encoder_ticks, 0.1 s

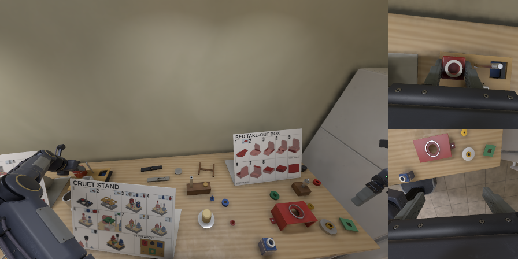R joints 37 -4 -10 83 -14 86 -48, 253 -534 339, 0 0 -100, 0 -100 0, 110. L joints 47 50 4 48 3 47 -46, 565 650 92, 46 5 -88, 10 -100 0, 40. Torso joints 594. Base. Camera 60 0 743, 80 -1 -60, -1 -100 0
2474,2006,1940,2996,1887,3022,1504,110,2580,2616,2091,2596,2078,2581,1525,40,594,0,0,2048

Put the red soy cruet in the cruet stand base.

2474,2006,1940,2996,1887,3022,1504,110,2581,2620,2092,2599,2079,2573,1523,30,594,0,0,2048
